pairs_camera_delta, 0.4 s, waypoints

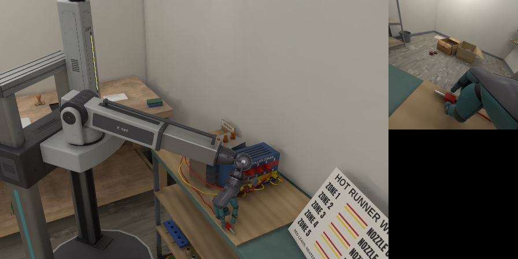R 127 346 1448, 16 97 19, -87 23 -44, 11, tips 15 27 121, 15 69 123, 6 36 87, -9 31 78, -18 32 70. Base. Camera 1884, 1 -88 -48

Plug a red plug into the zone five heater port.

position x=+0 y=+9 z=+5 rotation rx=+0.0 ry=-0.2 rz=-0.2 grip=-1 thumb thumb_x=+0 thumb_y=+0 thumb_z=+0 index index_x=-1 index_y=+0 index_z=+0 middle middle_x=+1 middle_y=+0 middle_z=+0 ring ring_x=+1 ring_y=-1 ring_z=-1 little little_x=+0 little_y=+0 little_z=+0 | base forward=+0 left=+0 turn_left=+0.0
